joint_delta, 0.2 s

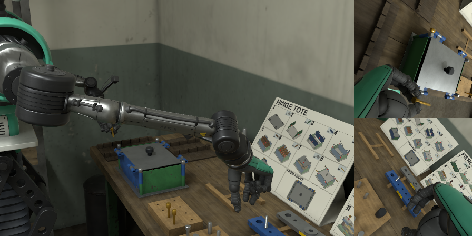R joints 48 87 -61 71 123 -52 -56, 438 -574 203, 0 0 -100, 90 43 0, 32, tips 15 23 125, 24 70 125, 7 70 125, -10 40 66, -21 38 59. L joints 9 73 -37 108 115 -46 59, 356 182 149, -22 -95 -20, -56 -4 83, 3, tips 14 -36 124, 24 -54 125, 6 -55 126, -10 -43 56, -22 -42 51. Torso joints 418. Base. Camera -39 -1276 664, 39 87 -31, 91 -41 0

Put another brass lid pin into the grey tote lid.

R500500500500499500500499t500500500i500500500m500500500r500500500l500500499 L443518525448611494453497t499491497i499504499m500506497r500500500l501500500 B500500500
